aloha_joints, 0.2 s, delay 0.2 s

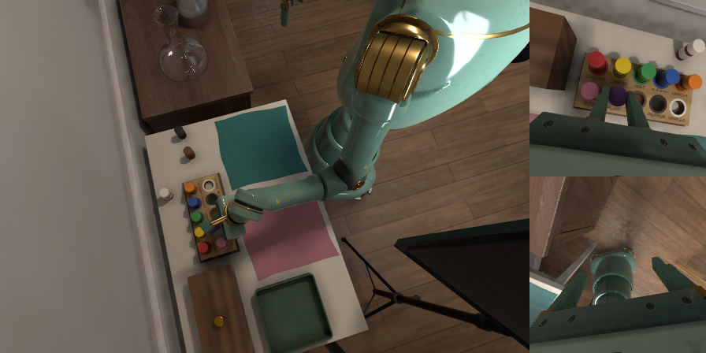R joints 89 33 -110 110 -126 84 -124, 391 -128 961, 0 0 -100, 0 -100 0, 110. L joints -10 12 55 109 49 -96 26, 245 619 899, 35 36 -87, 70 -71 -1, 28. Torso joints 423. Base. Camera 81 637 1738, 13 -25 -96, -88 -48 0
[-0.171, 0.212, 0.966, 1.897, 0.855, -1.667, 0.453, 0.25, 1.552, 0.577, -1.917, 1.929, -2.202, 1.462, -2.163, 1.00, 0.423, 0.000, 0.000, 0.000]

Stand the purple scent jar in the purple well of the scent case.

[-0.173, 0.207, 0.960, 1.888, 0.843, -1.646, 0.444, 0.18, 1.552, 0.577, -1.917, 1.928, -2.202, 1.461, -2.163, 1.00, 0.423, 0.000, 0.000, 0.000]
